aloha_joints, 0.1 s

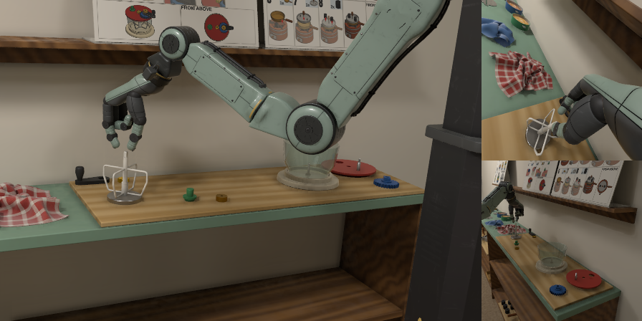R joints -40 24 95 0 -83 0, 554 426 970, -1 -1 -100, 77 64 -1, 9, tips 20 36 148, 21 76 150, 8 52 89, -13 48 80. Torso joints 711. Camera -775 794 1303, 86 -43 -25, -43 -90 7
[-0.702, 0.416, 1.662, -0.003, -1.441, 0.004, 0.08, 0.020, 0.036, 0.148, 0.021, 0.076, 0.150, 0.008, 0.052, 0.089, -0.013, 0.048, 0.080, 0.711]

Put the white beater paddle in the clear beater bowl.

[-0.704, 0.410, 1.662, -0.005, -1.424, 0.009, 0.08, 0.020, 0.036, 0.148, 0.021, 0.077, 0.150, 0.008, 0.052, 0.090, -0.013, 0.048, 0.080, 0.711]
